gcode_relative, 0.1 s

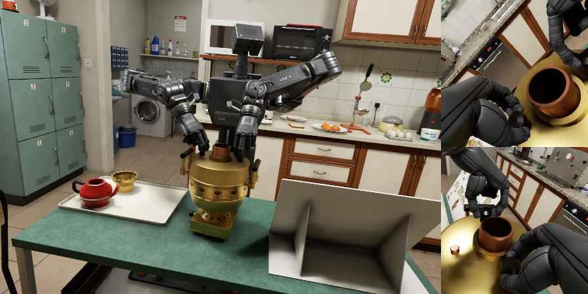R 554 -62 279, -22 31 -93, 80 59 0, 20, tips 13 23 104, 20 55 105, 5 56 104, -8 36 47, -18 35 42. L 567 59 278, -1 1 -100, -99 10 1, 20, tips 13 -23 104, 20 -54 105, 5 -56 106, -9 -33 53, -18 -33 48. Base. Camera 1370 96 532, -95 -12 -29, -15 99 8

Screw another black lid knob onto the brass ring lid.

T1 G91 G1 X0.0 Y0.4 Z0.0 A0.0 B0.0 C0.0 S5.1
T2 G91 G1 X0.0 Y0.0 Z0.0 A0.1 B-0.1 C-11.5 S4.2
T2 M100 (ring) 0.1 0.1 -1.3
T2 M100 (little) -0.3 0.0 -1.0
